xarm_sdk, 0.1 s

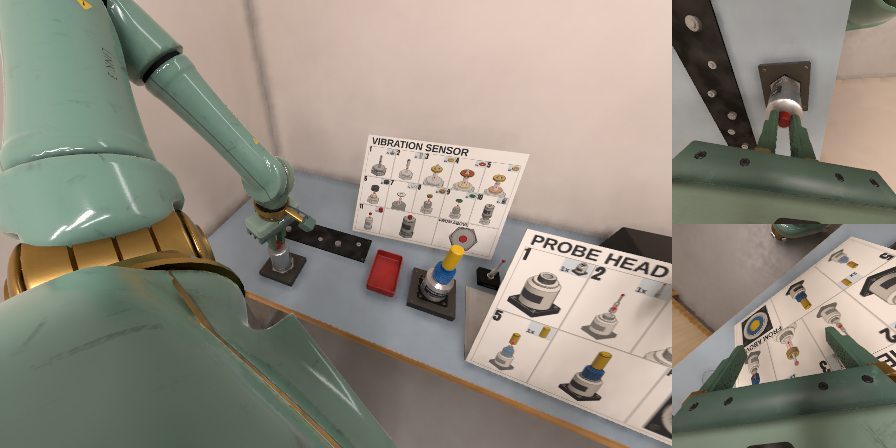R 548 -226 250, 0 0 -100, -5 100 0, 110. L 246 432 114, -3 17 -98, -99 -16 0, 17. Base. Head 48 45. Camera 111 60 546, 47 53 -71, 74 -67 0
right.set_servo_cartesian([547.7, -226.2, 249.6, -180.0, -0.1, -177.0])
right.set_gripper_position(850)
left.set_servo_cartesian([246.2, 432.4, 113.7, -180.0, 9.9, -80.5])
left.set_gripper_position(129)
base.move(0.0, 0.0, 0.0)
head.move(47.9, 44.9)

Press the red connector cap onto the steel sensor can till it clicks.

right.set_servo_cartesian([547.5, -226.1, 249.7, -180.0, 0.0, -177.0])
left.set_servo_cartesian([245.8, 432.9, 114.3, -180.0, 10.1, -80.5])
left.set_gripper_position(245)
base.move(0.0, -0.1, 0.0)
